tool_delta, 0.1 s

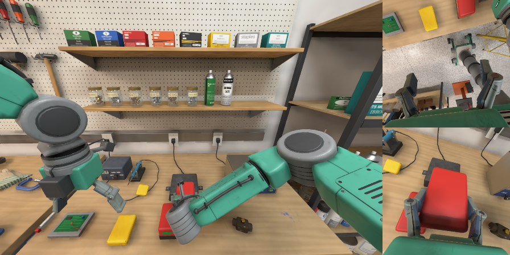R -24 474 392, -2 59 81, 100 0 3, 77. L -227 281 199, 0 100 0, 100 0 0, 116. Base. Head 0 22. Camera 633, 0 38 93, 100 0 0

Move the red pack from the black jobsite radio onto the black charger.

R511496518500500500491 L500500500500500500500 B500500500
